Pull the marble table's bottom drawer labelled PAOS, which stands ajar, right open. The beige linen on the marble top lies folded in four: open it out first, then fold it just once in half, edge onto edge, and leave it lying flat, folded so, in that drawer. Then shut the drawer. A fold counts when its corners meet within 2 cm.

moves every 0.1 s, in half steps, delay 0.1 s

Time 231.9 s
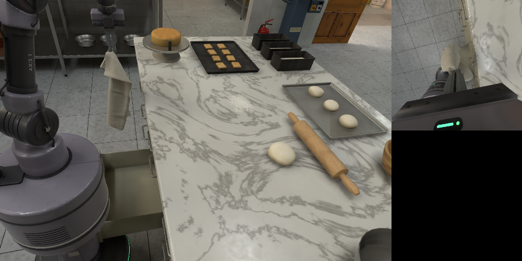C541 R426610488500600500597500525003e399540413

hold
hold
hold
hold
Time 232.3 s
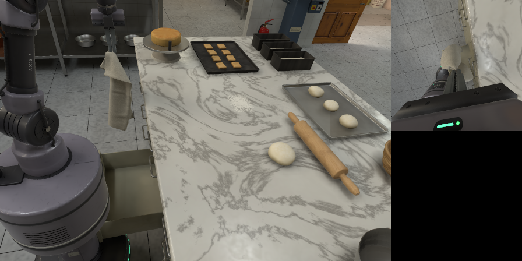C541 R426610488500600500597500525003e399540413

hold
hold
hold
hold
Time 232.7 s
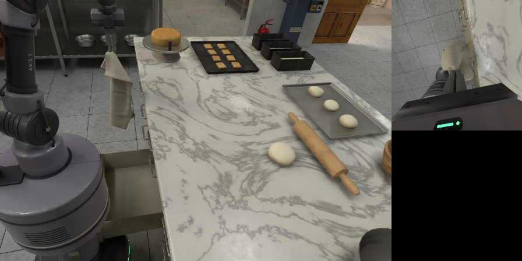C541 R426610488500600500597500525003e399540413

hold
hold
hold
hold
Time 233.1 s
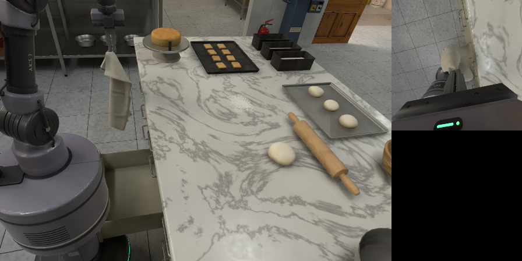C541 R426610488500600500597500525003e399540413

hold
hold
hold
hold
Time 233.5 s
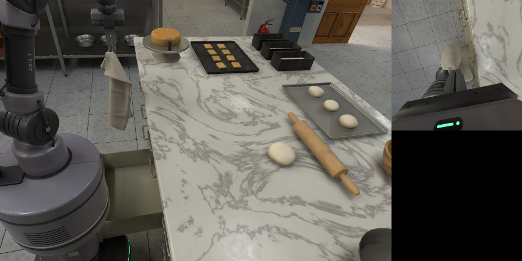C541 R426610488500600500597500525003e399540413

hold
hold
hold
hold
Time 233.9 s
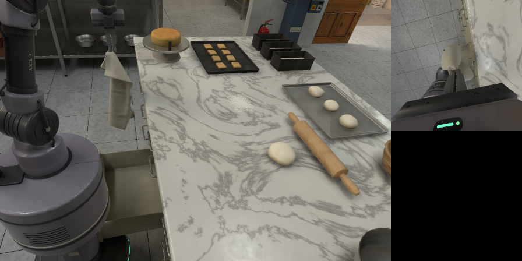C541 R426610488500600500597500525003e399540413

hold
hold
hold
hold
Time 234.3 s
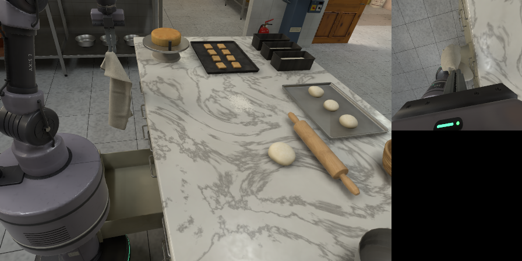C541 R426610488500600500597500525003e399540413

hold
hold
hold
hold
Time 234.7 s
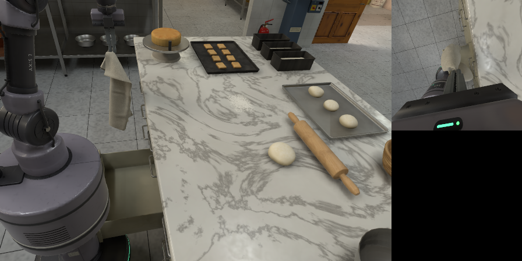C541 R426610488500600500597500525003e399540413

hold
hold
hold
hold
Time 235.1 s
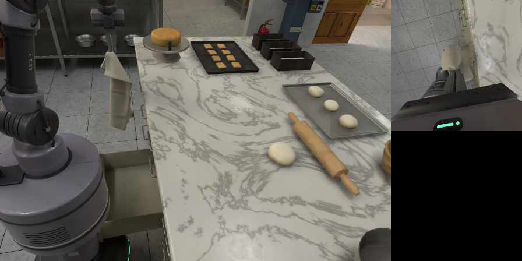C541 R426610488500600500597500525003e399540413

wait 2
R498508508500506500500
R497518518500514500500
R494532536500526500500
R492544550502538501500
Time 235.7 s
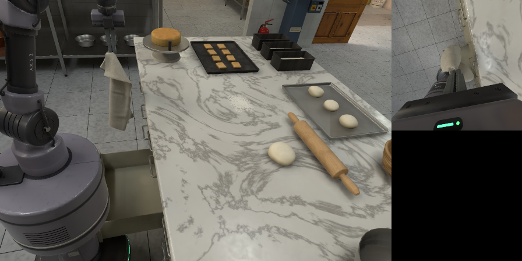C541 R426612490500600500598500520003e399541415

R489552561502546501500
R488558567502552501500
R488562572502554499500
R489562570504552499500
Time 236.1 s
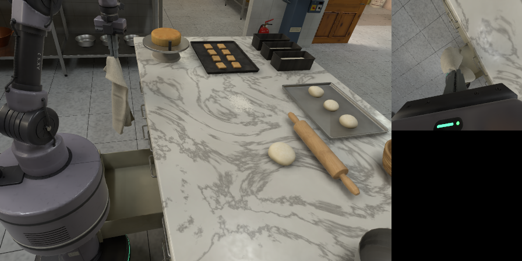C541 R424623502500600499599500487003e401546427

R488564567504552499500
R489570563504554501500
R490576559504552501500
R491580554504552499500
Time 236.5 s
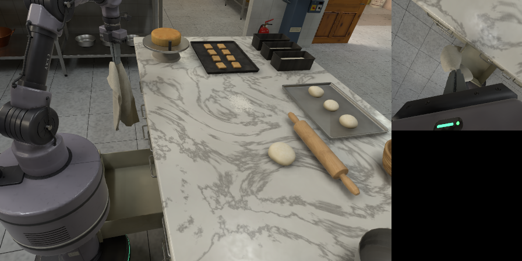C541 R421638516500600499586499449003e403555441

R491584547504550499500
R491588539504546501500
R493590531504544501500
R494592528502544499500
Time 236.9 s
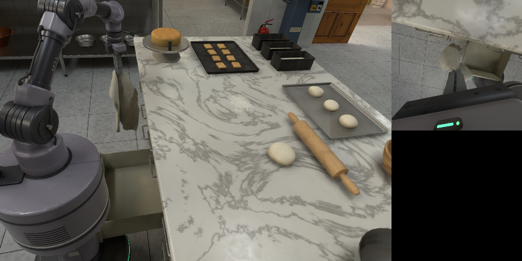C541 R419653526500600499565499424003e403565452

R496594524502540499500
R497596520504534501500
R498592514506526502500
R499590510506520500500
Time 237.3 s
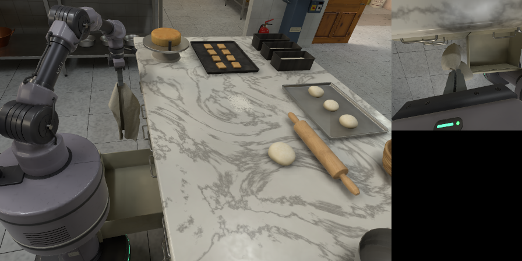C541 R418677531500600499536499407003e404576460

R498588506504514499500
R499588502504508501500
R501588498506502502500
R503588497
